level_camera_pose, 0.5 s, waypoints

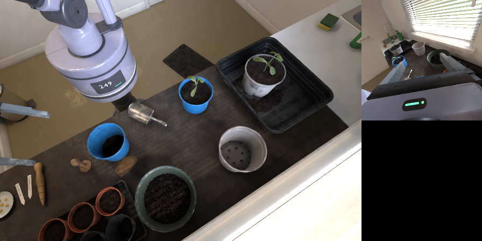R -371 430 148, 93 37 -3, -6 6 -100, 110. Camera 1712, -3 92 40, 100 4 0
R407608287593537497494506400110

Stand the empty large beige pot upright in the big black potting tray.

R429613286587547485476514404091
